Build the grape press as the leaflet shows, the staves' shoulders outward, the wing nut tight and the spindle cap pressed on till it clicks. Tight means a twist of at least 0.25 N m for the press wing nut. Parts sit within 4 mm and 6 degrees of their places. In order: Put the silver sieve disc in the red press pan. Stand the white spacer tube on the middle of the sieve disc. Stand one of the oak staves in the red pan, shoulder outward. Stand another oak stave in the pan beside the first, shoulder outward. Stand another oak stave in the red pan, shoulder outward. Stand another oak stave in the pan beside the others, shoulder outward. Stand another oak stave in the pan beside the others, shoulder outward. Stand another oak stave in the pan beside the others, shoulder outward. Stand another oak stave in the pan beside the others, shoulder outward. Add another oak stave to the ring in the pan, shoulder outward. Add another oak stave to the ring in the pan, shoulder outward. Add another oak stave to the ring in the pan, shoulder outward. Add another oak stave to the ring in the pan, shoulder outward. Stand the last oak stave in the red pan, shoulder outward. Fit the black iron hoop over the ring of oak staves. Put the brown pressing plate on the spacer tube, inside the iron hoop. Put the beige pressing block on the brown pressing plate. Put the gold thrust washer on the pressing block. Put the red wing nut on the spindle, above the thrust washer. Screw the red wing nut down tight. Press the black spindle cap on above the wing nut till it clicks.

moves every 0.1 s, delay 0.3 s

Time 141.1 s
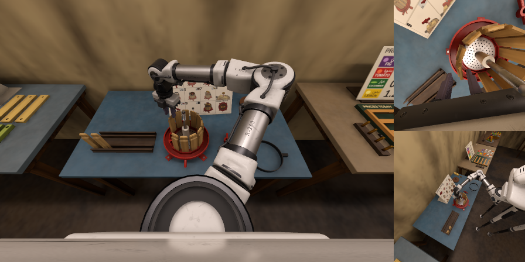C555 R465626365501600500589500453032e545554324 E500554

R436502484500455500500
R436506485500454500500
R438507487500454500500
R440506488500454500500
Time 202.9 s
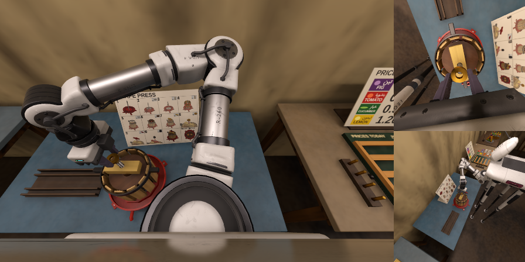C555 R431605296500600500499500600036e513545333 E500554

R501514501
R502515501
R501520501
R500525501
R500523501
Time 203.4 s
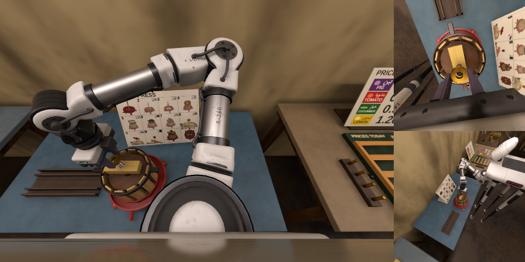C555 R431609297499600501499499600036e513546333 E500554

R500517500
R501509500
hold
hold
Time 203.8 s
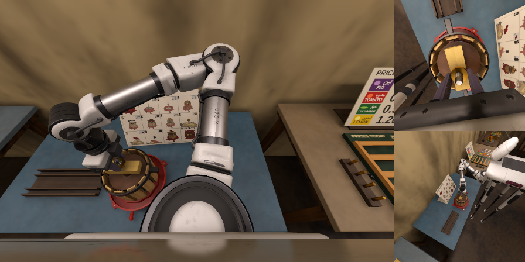C555 R431617297499600500499500600036e513549334 E500554

hold
R500500500500500500526
hold
hold
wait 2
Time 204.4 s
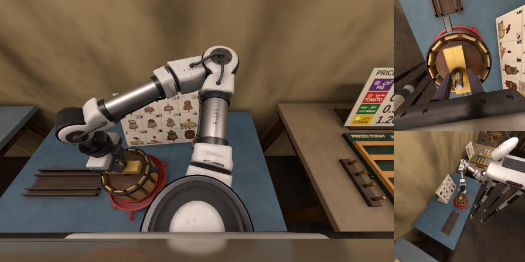C555 R431619297499600501499499600036e513550335 E500554

hold
R499494500
R499483500
R499470501
